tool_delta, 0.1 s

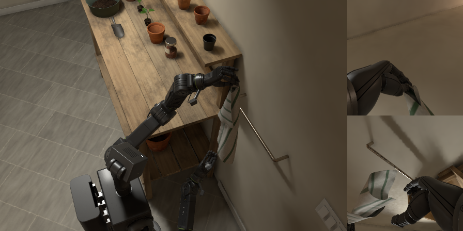R 169 1446 836, 8 -98 19, 73 19 66, 62, tips 13 2 104, 18 77 105, 3 77 105, -10 77 102, -24 78 90. L 225 937 859, 96 26 -11, -26 97 3, 0, tips 11 -39 103, 18 -41 105, 3 -42 107, -10 -38 102, -23 -71 92. Camera 1623, 0 80 60, 100 0 0

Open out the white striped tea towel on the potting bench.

R498497504502502501501t500500500i500500500m500501500r500500500l500500501 L500500500500500500500t508465474i497523486m502516491
